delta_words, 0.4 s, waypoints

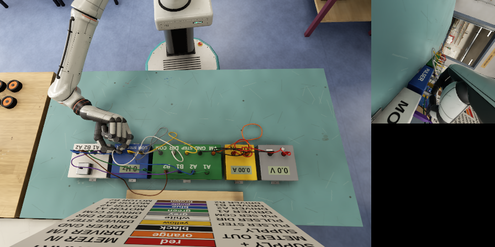R -285 692 122, 21 28 -94, 98 1 22, 0, tips 24 54 155, 26 78 157, 9 64 89, -15 61 79, -31 59 72. Base. Camera 774, -4 95 32, 100 5 0

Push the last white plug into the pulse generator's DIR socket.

R up 1t500499500i500502500m500500500r500500500l500500500
